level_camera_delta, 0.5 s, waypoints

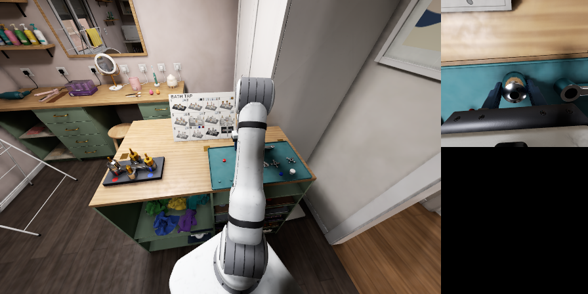R 122 628 674, 0 100 -1, 99 0 16, 48. Base. Head -31 43. Camera 657, 0 68 74, 100 0 0

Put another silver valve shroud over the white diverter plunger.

R333446466500500500491 B500500500 E501500
